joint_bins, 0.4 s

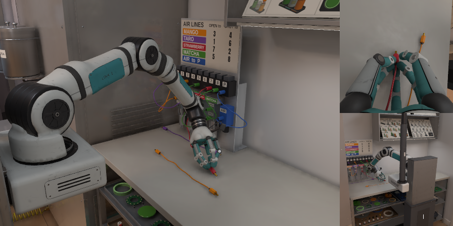R joints -18 69 63 -34 76 -112, 651 51 33, -18 -64 -75, -86 47 -19, 10, tips 0 -14 147, 23 -7 150, 6 7 147, -10 13 147, -12 -4 147. Torso joints 764. Base. Camera -85 -710 594, 55 77 -32, 81 -58 0

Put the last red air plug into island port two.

128 128 128 128 128 128 11 128 128 128 117 132 124 126 126 126 128 128 128 130 129 127 128 128 128 128
